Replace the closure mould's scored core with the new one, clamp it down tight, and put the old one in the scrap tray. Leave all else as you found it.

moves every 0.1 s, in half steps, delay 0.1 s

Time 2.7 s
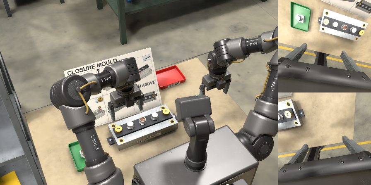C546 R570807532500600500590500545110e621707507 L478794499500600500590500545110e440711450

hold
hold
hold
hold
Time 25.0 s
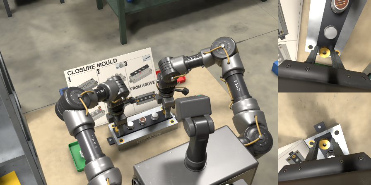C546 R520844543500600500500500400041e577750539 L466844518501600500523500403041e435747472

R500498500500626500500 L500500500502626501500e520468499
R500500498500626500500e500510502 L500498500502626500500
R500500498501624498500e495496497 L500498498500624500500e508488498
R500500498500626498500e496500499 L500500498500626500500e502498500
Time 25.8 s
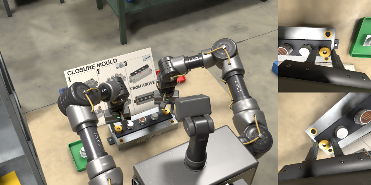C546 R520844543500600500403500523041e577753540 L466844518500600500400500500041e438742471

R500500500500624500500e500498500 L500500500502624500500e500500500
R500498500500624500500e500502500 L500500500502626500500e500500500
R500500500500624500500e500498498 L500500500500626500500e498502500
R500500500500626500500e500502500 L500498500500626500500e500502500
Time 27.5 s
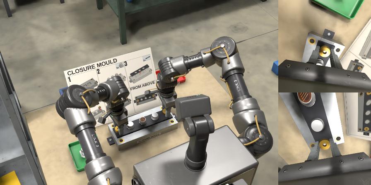C546 R520844543500600500448500585032e576747538 L466844518501600500429500570033e434748472

R500500500500374500500 L500500500500374500500
R500500500500374500500 L500500500500374500500
R500500500500374500500 L500500500500376500500e492520502
R500500500500376500500e493492498 L500500500500376500500e500504502
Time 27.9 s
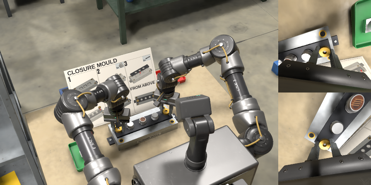C546 R521844543500600500400500500032e574743536 L466844518500600501403500477033e431753472

R500500500500374500500e496496499 L500500500500374500500e500502502
R498500500500376500500e498504500 L502500500500376498500e502500501
R498500500500374500500 L502500500500374498500e500502500
R498500500500376500500e498504500 L502500500500376498500e502500501
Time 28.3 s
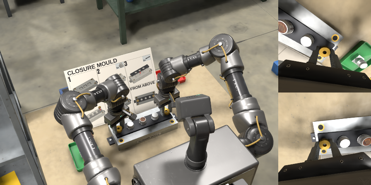C546 R521844543500600500437500422032e574743536 L466844518500600500457500410033e431753472

R498500500500374500500e498502500 L502500500500374498500e502498500
R498500500500374500500e498504500 L500500502500374498500e500500500
R498500499500374500500e498500499 L502500501500374498500e500502500
R498500499500376500500e500504502 L502500501500376498500e500502500
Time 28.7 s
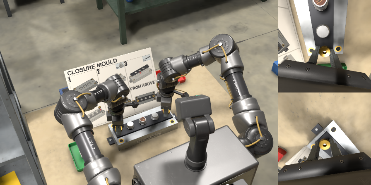C546 R521844543500600500521500402032e574743536 L466844518500600500544500410033e431753472

R498500499500372500500e498502500 L502500501500374498500e500500500
R498500499500374500500 L500500502500374498500e498502500
R498500499500374500500 L500500502500374498500e498502500
R498500499500374500500 L500500502501376498500e498504500
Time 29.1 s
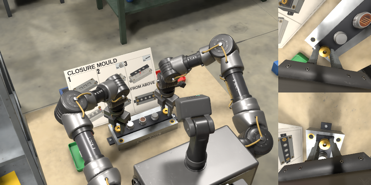C546 R521844543500600500590500456032e573742535 L466844518500600500598500478033e431753472

R498500499500400500500 L500500502501400498500e496506499
R498500499500450500500 L500500502500450498500e496506499
hold
R500500498500498500500 L500500502502498500500
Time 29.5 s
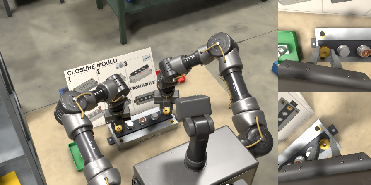C546 R521844543500600500600500500032e572739534 L466844518500600500597500523033e431754472

hold
hold
R500500498500500500514 L500500502502500500514
R500500498500502500509 L500500502502502500508
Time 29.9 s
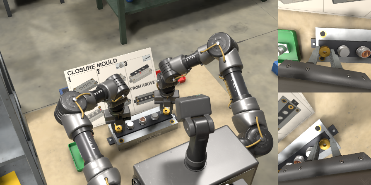C546 R521844543500600500600500500032e572739534 L466844518500600500597500524033e431754472

hold
hold
L500500498500500500500
hold
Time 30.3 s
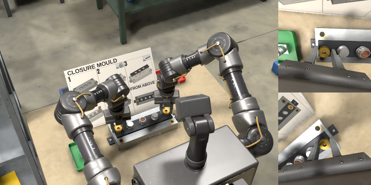C546 R520844543500600500600500500041e572739534 L466844518500600500597500523041e431754472

R500500500500508500500 L500500500500508500500
R500500500500550500500 L500500500500550500500
R500500500500594500500 L500500500500594500500
R500500500500618500500 L500500500500620500500e512472497
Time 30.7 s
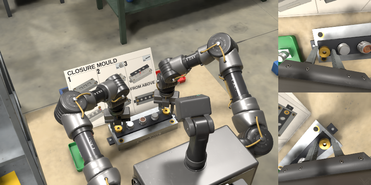C546 R520844543500600500594500466041e573741535 L466844518500600500599500489041e432753472

R500500500500624500500 L500498500500626500500e516468498
R500500500500626500500 L500498500500626500500e516470498
R500500500500626500500 L500500500500624500500e516474498
R500500500500626500500 L500500500500624500500e516472498
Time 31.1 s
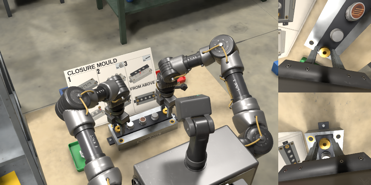C546 R520844543500600500533500406041e575746537 L466844518500600500554500416041e435747472

R500500500500626500500 L500500500500624500500e518472498
R500500498500626500500 L500498500500626500500
R501500498500624500500 L500500498502626500500e508488498
R502500500500626500500 L500498500502626500500e500496498
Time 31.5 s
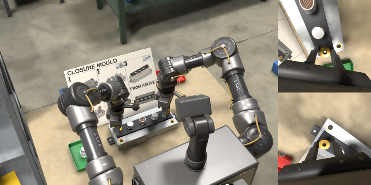C546 R520844543500600500447500415041e577751539 L466844518500600500468500405041e438742471

R500500500500626498500 L500500500500626500500e500498500
R500500500500624498500e496502499 L500500500500624500500e500500500
R500500500502626500500e495494497 L500500500500626500500e500500500
R500500500502624500500 L500500498502624500500e498502500
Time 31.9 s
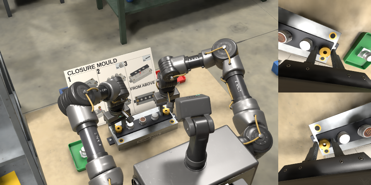C546 R521844543500600500401500489041e577752540 L466844518501600500406500466041e438742471

R500498498500626500500e498498499 L500500500502626500500e498500500
R500500500500626500500 L500500500500626500500e502498500
R500500500500626500500e498496499 L500500500500626502500e502500500
R500500500500624500500e498496499 L500498500502624500500e498502500
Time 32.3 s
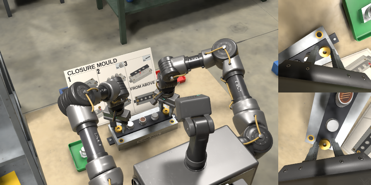C546 R520844543500600500430500571041e577753540 L466844518500600500415500552041e438742471

R500498498500626500500e500502500 L500500500500626500500e500500500
R500498498500626500500e498498499 L500500500500626500500e500500500
R500500500500618500460e500498498 L500500500500618500460e502498500
R500500500500576500500 L500498500500576500500
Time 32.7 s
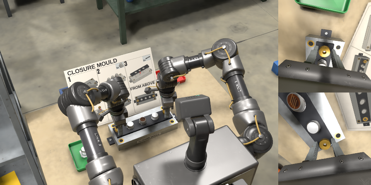C546 R520844543500600500517500598033e577752539 L466844518500600500494500600041e438742471

R500500500 L500500500500530500500
hold
R500500498500500500500
hold
R500500498498492500500 L500500502502490500500
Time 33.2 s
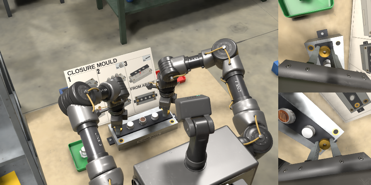C546 R520844543500600500523500597033e577752540 L466844518500600500500500600032e439741471

R500500498500450500500 L500498502502448500500
R500500498500404500500 L500498502500404500500
R500500498498380500500e494478493 L500500500500380500500
R500500500500376500500e492474492 L500500500502374500500
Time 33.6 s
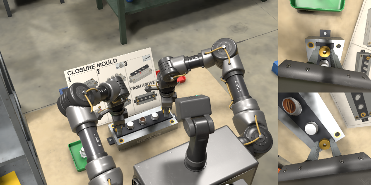C546 R520844543500600500467500594033e577750539 L466844518500600500447500585032e436745472

R500500500500376500500e492476492 L500500502500374500500
R500500500500374500500e492478492 L500500502500374500500
R500500500500374500500e489478490 L500500502500374500500
R500500500500374500500e489478490 L500500502500372500500
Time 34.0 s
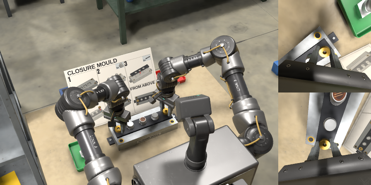C546 R520844543500600500410500544033e575745537 L466844518500600500402500522032e432751472

R500500500500376500500e492488494 L502500501500376500500
R500500500500374500500e498498499 L502500501500374500500e496506501
R498500500500374500500e498498499 L502500501500374500500e500500498
R498500500500374500500e498502500 L502498500500376500500e502496500
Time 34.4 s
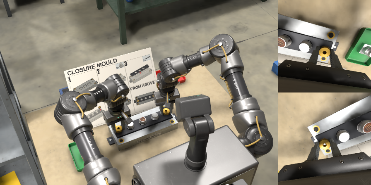C546 R521844543500600500415500448033e574743536 L466844518500600500430500429032e431753472

R498500500500374500500e496498499 L500498500500374500500e502498500
R498500500500374500500e498504500 L500500502500374500500e502496500
R498500500500374500500e498500499 L500500502500374500500e502498500
R498500500500374500500e498502500 L500500502500374500500e500500500
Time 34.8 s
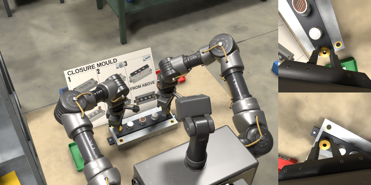C546 R521843543500600500488500401033e574743536 L466844518500600500512500401032e431753472

R498500500500374500500e498500500 L500500502500376500500e500500500
R498500499500374500500e495494497 L500500502500376498500e500500500
R498500499500374500500e498500500 L500500502500374498500e502496500
R498500499500374500500e498498499 L500500502500374500500e500502500
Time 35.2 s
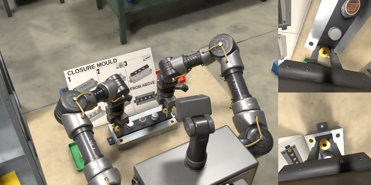C546 R521843543500600500571500429033e574743536 L466844518500600500585500448032e431753472

R498500499498376500500 L500500502500376500500e494514501
R498500499498382500500 L500500502500382498500e494514499
R498500499500424500500 L500500502500424498500e498504499
R500500498500470500500 L500500502500470500500
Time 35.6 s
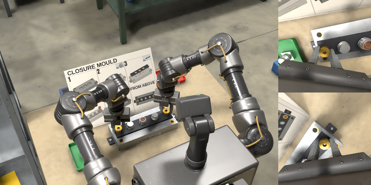C546 R521843543500600500600500494033e573740534 L466844518500600500598500517032e431755472

hold
hold
L500500500500500500500
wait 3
R500500498500500500515 L500500500500500500515
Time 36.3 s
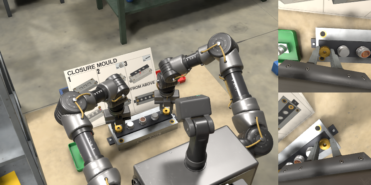C546 R521843543500600500600500500033e573740534 L466844518500600500597500524032e431755472

R500500498500500500508 L500500500500500500509
hold
R500500498500502500500
hold
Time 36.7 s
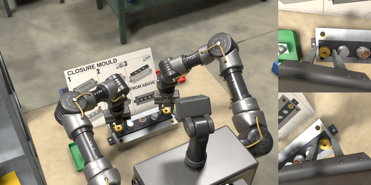C546 R520843543500600500600500500041e573740534 L466844518500600500597500524047e431755472

hold
L500500500500500500504
hold
R500500500500504500500 L500500500500504500500
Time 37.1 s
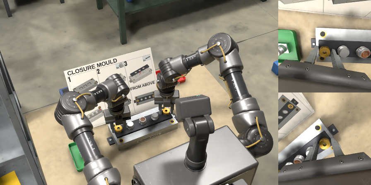C546 R520843543500600500600500500041e573740534 L466844518500600500597500524041e431755472

R500500500500540500500 L500500500502542500500
R500500500500588500500 L500498500502590500500
R500500502500616500500 L500498500500618500500e510474498
R500500500500626500500 L502500500500626500500e516470498
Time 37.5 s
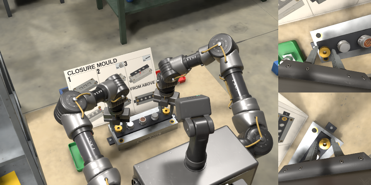C546 R520843543500600500587500450041e574743536 L466844518500600500596500471041e432752472

R500500500500624500500 L502500500500624500500e516470498
R500500498500626500500 L500500500500626500500e516472498
R500498500500624500500 L498498500500624500500e516472498
R500500500500626500500 L500500500500626500500e516474498
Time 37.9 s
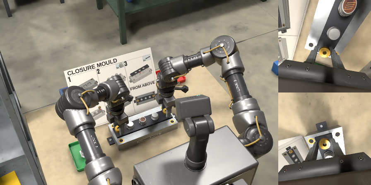C546 R520843543500600500515500401041e576748538 L466844518500600500537500407041e435746472

R500500500500624500500 L500498500502624500500e518472498
R500500500500626500500 L500500500502624500500e512484497
R500500498500628498500 L500498500500626500500e508490498
R500500498500626498500e499508502 L500500500500626500500e502500501
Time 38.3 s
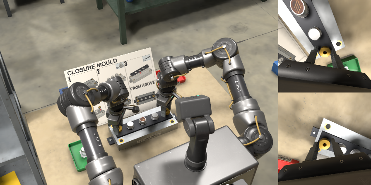C546 R520843543500600499424500435041e577752539 L466843518501600500441500419041e438742471

R500500500502624500500e498496499 L500500500502624501500e502496500
R500500500502624500500e500502500 L500500498502624500500e500500500
R500498498500624500500e498498499 L500498498500626500500e496504501
R500500500500624500500e498498500 L500500500500624500500
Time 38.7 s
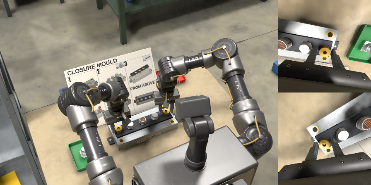C546 R520843543500600500400500507041e577752539 L466843518500600500401500484041e438742471

R500500500500626500500e500500500 L500502500500626500500e500500500
R500500500500626500500e500498498 L500500500502626500500e500502500
R500500500500626500500e500502500 L500500500502626500500e498502499
R500498498500626500500e500502500 L500498500500626502500e498502500
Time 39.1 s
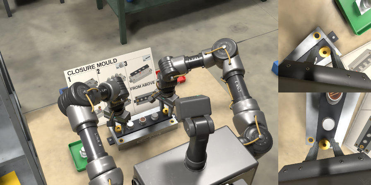C546 R520843543500600500444500583041e577752539 L466844518501600500426500568041e438742471

R501500498500624500500e500500500 L500500500500624500500e500500502
R500500500500626500500e500504500 L500500500500624500500e500498500
R500500500500626500500e498498499 L500500500500626500500e500498500
R500500500500622500460e498498499 L500500498500622500460e502498500
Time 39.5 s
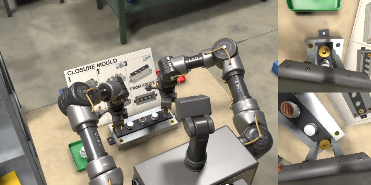C546 R520844543500600500530500596041e577752540 L466844518500600500506500600041e438742471

R500498500500586500500 L500498498500586500500e504496499
R500500500 L500498500500538500500
R500500498500508500500
hold
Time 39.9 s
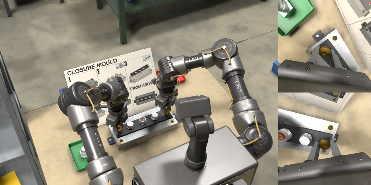C546 R520843543500600500563500577033e577752539 L466844518500600500543500590033e439741471

L500498500500500500500
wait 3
R500500498498450500500 L500498500500450500500
R500500498498400500500e495482495 L500498500500400500500
R500500498500376500500e494476493 L500498502500376500500
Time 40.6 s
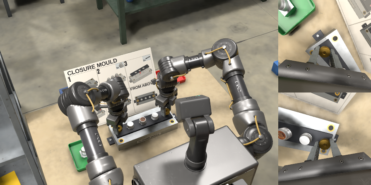C546 R520843543500600500545500590033e577751539 L466844518500600500523500597033e437743471

R500500498500374500500e494478491 L500498502500374500500
R500500500498374500500e492480492 L500498502500374500500
R500500500498374500500e492478492 L500498502500374500500
R500500500500374500500 L500498502500372500500
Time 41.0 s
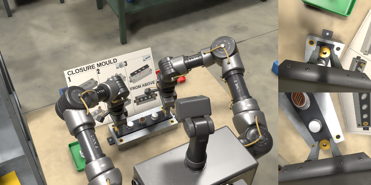C546 R520843543500600500448500585033e575746537 L466844518500600500430500571033e433749472

R500500500500374500500 L500498502500372500500
R500500500500374500500 L500498502500374500500e490522500
R500500500500374500500e495494495 L500498502500376500500e498506499
R498500500500376500500e495494497 L500498502500376500500e498502500
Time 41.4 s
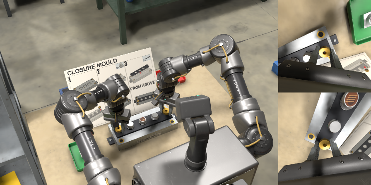C546 R520843543500600500401500512033e574743536 L466844518500600500401500489033e432753472

R498500500500374500500e498502500 L500498502500374500500e500496500
R498500500500376500500e498500500 L500498502500376498500e498500500
R498500500500374500500e498502500 L500498502500376500500e500498500
R498500500500374500500e498500500 L500498502500374500500e500496500
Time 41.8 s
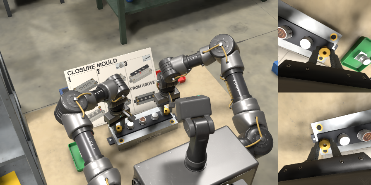C546 R521843543500600500421500439033e574743536 L466844518500600500438500422033e431753472

R498500500500374500500e498500499 L500498502500374500500e500496498
R498500500500374500500e498502499 L500498502500374500500e500498498
R498500500500372500500e495498497 L500498502500374500500e500498498
R498500499500374500500e498502500 L500498502500374500500e500498498
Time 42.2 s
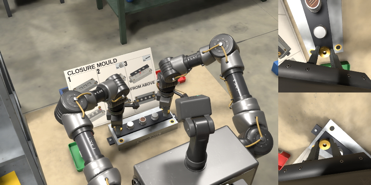C546 R521843543500600500499500400033e574743536 L466844518500600500523500403033e431753472

R498500499500374500500e498500499 L500498500500374500500e498500499
R498500499500376500500e499504502 L500498500500376500500e500494500
R498500499500374500500e498500500 L500498500500374500500e500498500
R498500499498376500500 L500498500500376500500e496510501
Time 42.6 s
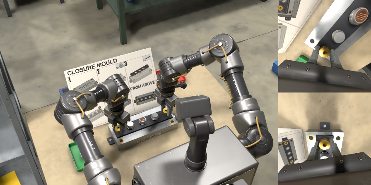C546 R521843543500600500578500437033e574743536 L466843518500600500590500457033e431753472

R498498499498382500500 L500498500500382500500e498504499
R498496499500422500500 L500494500500424498500e501492498
R500494498 L500492500500468500500
hold
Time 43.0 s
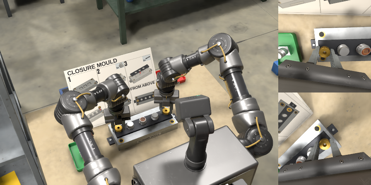C546 R520843543501600500600499499033e573740534 L466843518500600500598500522033e431753472

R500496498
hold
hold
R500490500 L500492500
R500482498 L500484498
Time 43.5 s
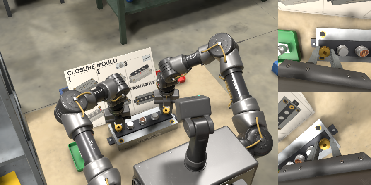C546 R520842543500600500600500500033e573740534 L466842518500600500597500523033e432752472

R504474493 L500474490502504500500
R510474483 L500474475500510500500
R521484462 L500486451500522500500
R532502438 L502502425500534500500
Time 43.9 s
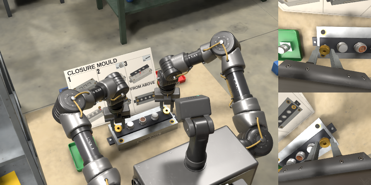C546 R523838539500600500600500499034e576736533 L466838513500600500599500515034e428749469

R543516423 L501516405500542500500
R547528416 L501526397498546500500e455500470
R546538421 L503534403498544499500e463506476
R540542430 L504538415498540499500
